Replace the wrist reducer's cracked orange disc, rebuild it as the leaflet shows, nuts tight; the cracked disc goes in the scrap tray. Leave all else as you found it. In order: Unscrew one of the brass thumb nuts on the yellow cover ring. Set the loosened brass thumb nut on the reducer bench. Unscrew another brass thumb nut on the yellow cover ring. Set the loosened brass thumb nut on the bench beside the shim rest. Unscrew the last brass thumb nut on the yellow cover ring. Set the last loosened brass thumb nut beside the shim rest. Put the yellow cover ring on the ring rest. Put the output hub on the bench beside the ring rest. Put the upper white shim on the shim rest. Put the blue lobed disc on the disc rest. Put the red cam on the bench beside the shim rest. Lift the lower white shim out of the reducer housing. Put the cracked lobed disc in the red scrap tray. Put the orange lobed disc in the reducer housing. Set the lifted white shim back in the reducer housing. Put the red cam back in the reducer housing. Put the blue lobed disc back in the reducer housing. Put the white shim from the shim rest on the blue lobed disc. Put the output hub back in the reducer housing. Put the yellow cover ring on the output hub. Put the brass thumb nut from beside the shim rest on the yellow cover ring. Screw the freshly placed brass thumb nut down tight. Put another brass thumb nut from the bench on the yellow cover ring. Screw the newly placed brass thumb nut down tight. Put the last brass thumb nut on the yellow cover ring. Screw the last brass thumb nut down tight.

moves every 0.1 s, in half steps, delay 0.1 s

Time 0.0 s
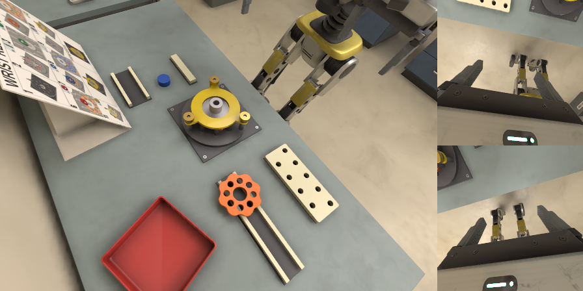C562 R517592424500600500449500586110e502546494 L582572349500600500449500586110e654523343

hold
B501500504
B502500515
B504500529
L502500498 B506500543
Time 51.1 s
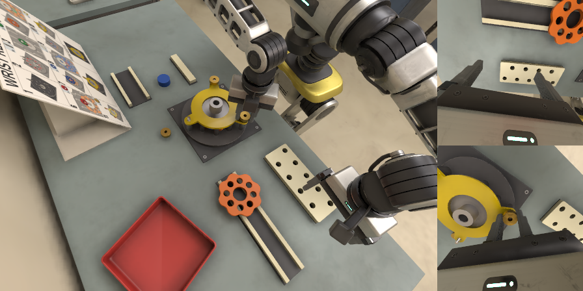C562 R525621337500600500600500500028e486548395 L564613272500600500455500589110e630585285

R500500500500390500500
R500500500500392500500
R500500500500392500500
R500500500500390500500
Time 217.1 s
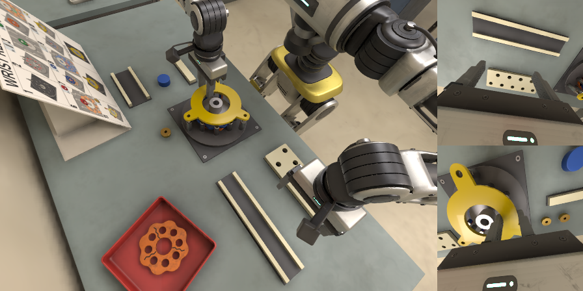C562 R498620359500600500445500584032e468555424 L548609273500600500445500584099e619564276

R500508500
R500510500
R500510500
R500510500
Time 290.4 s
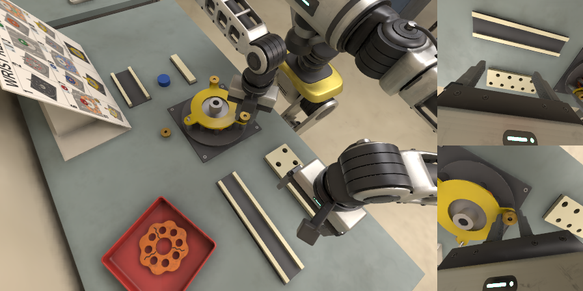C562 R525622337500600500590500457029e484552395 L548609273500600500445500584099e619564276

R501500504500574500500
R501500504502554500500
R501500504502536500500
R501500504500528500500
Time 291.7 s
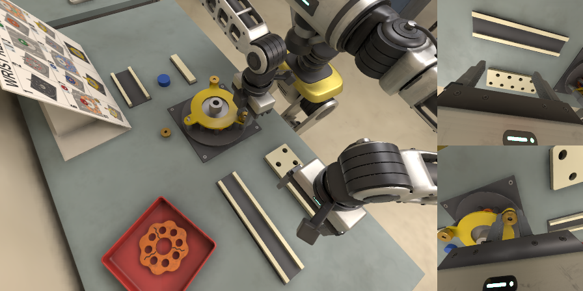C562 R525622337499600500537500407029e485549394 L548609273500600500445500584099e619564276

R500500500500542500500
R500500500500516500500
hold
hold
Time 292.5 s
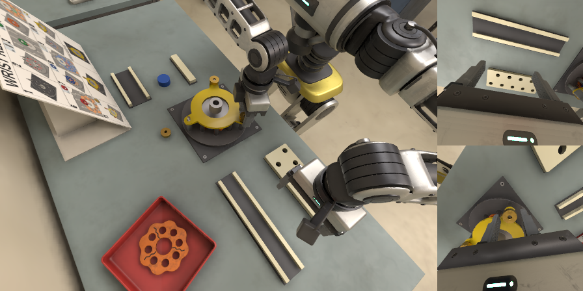C562 R525617337499600500513500401043e486546395 L548609273500600500445500584099e619564276

R466474496500456500500
R436486494500436500500
R412494490500422500500
R402498490500414500500
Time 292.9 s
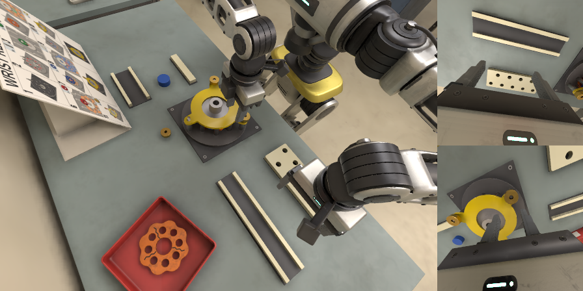C562 R512613336500600499555500417043e481548400 L548609273500600500445500584099e619564276

R401500492500414500500
R401500492500414500500
R402500490500414500500
R402502490500414502500
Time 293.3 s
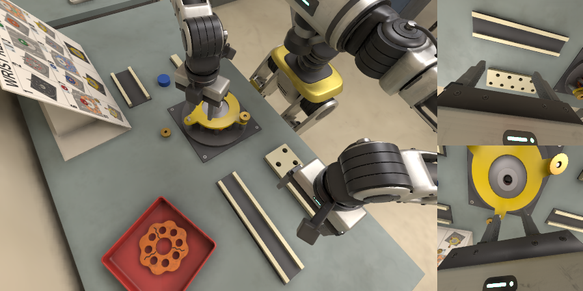C562 R490613333501600500595499468043e477553405 L548609273500600500445500584099e619564276

R404504490500412502500
R418520491500410500500
R436540494500410500500
R462556495498420502500
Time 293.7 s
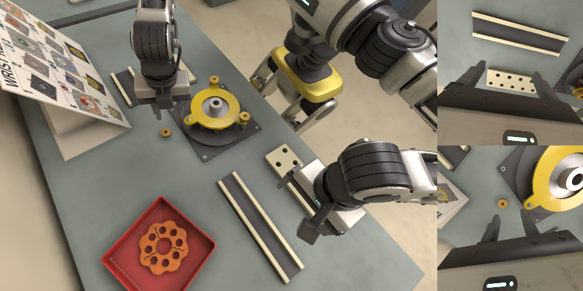C562 R471618332501600500594499534043e477559404 L548609273500600500445500584099e619564276

R484558498498434502500
R496546499500454500500
R500532500500472500500
R500516498500486502500
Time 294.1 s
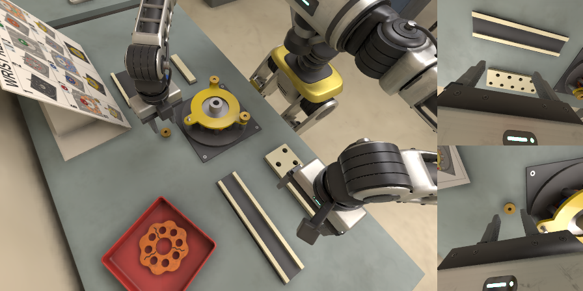C562 R469628332501600500575499566043e477565403 L548609273500600500445500584099e619564276

R500504500
hold
hold
hold
R500516500
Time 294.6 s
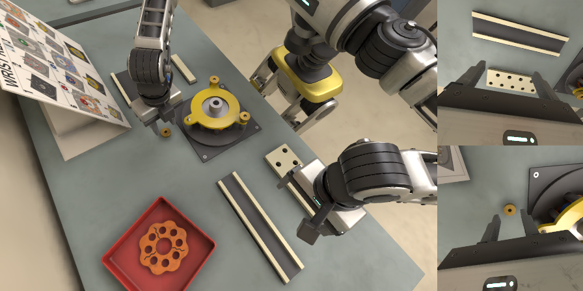C562 R469629332500600500574500567043e477565403 L548609273500600500445500584099e619564276

R500534500
R500536500
R500530498
R500526500
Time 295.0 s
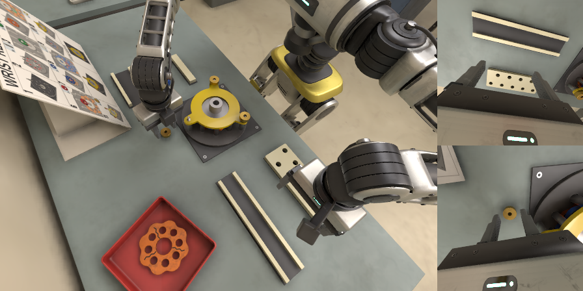C562 R469635331500600500574500567043e477569402 L548609273500600500445500584099e619564276

R500520500
R500510500
hold
hold
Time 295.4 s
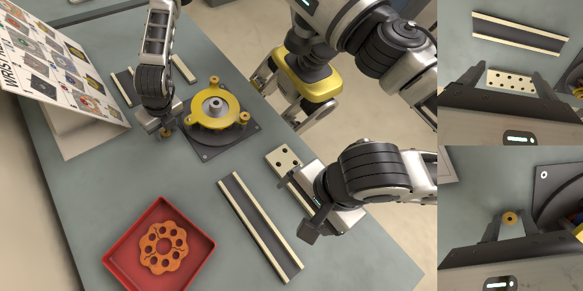C562 R469638331500600500574500567043e478570402 L548609273500600500445500584099e619564276

R500500500500500500460
R500500500500500500460
R500500500500500500471
hold
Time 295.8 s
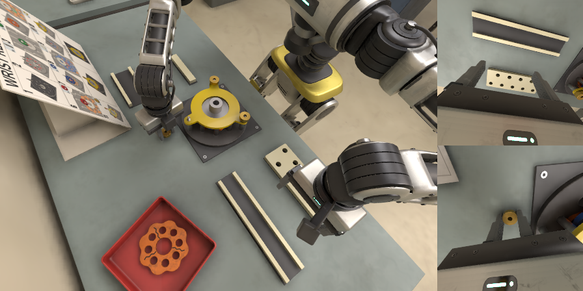C562 R469638331500600500574500567028e478570402 L548609273500600500445500584099e619564276

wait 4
R500478500
R500454500
R500438500
R500436500500496498500
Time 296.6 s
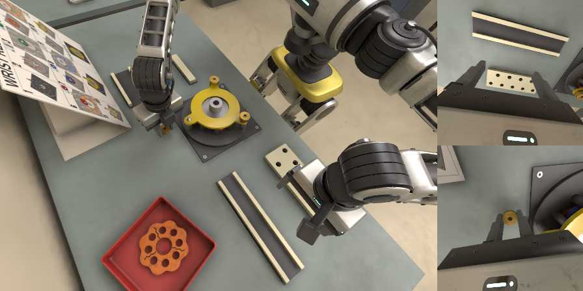C562 R469630331500600499574500567028e477566403 L548609273500600500445500584099e619564276

R500448500500478500500
R500460500500454500500
R504462501502430500500
R508458502500412500500
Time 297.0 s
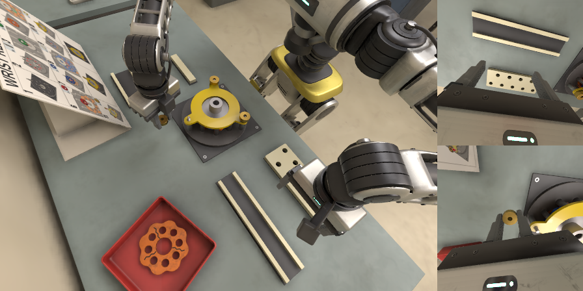C562 R470620332501600500548500588028e477561403 L548609273500600500445500584099e619564276

R516462504500404500500
R521470505500404500500
R530478505502404500500
R537486507502404500500
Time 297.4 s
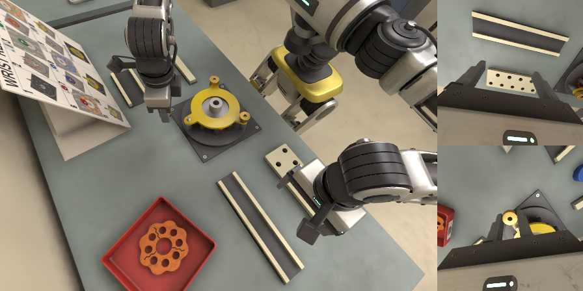C562 R474613332500600500476500597028e476557404 L548609273500600500445500584099e619564276

R543496510500402498500
R545502510500404498500
R541510509500406500500
R534516506500410500500
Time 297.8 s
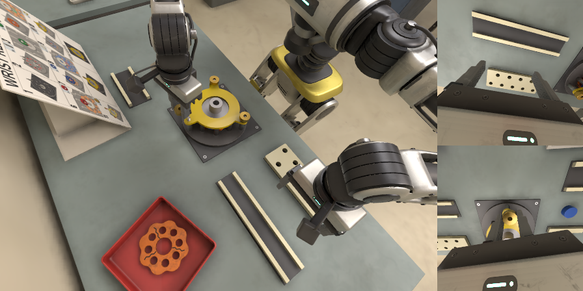C562 R484613334500600500417500556028e475558406 L548609273500600500445500584099e619564276

R520520503500430500500
R508518502500452500500
R502510500500474500500
hold
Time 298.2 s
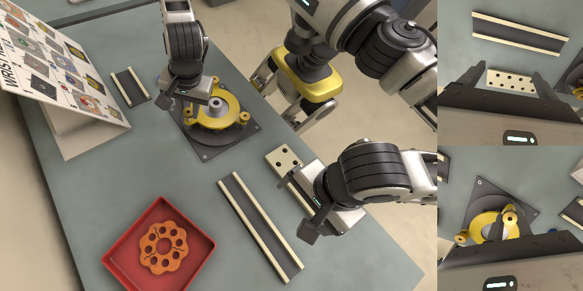C562 R487616335500600500402500519028e475560406 L548609273500600500445500584099e619564276

hold
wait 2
R500502500
R500506500
R500510500
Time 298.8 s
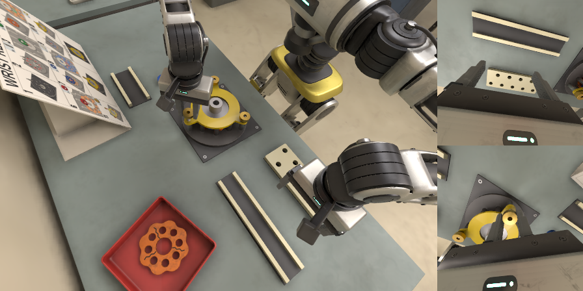C562 R487617335500600500402500519028e475561406 L548609273500600500445500584099e619564276

R500510500
R500508500
R500508500
R500508500
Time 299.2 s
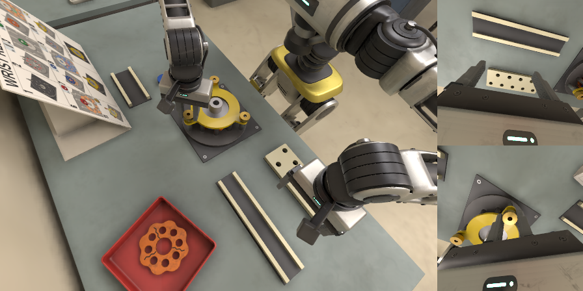C562 R487619335500600500402500519028e475562406 L548609273500600500445500584099e619564276

R500508500
R500506500
R500504500
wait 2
R500504500500532500500
